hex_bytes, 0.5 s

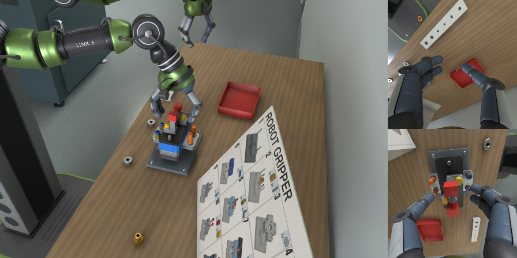R -33 557 687, -3 100 1, -96 -3 27, 68, tips 0 -43 145, 12 42 146, -12 42 147. L 25 496 1003, 0 100 0, 87 0 49, 36, tips 0 27 146, 12 -26 147, -12 -26 147. Base. Camera 692, 2 66 75, 100 -3 0

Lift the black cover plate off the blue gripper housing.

8067EE88C800800800753800800800800800800800800800800800800800800800B59800800800800800800800800800800800800
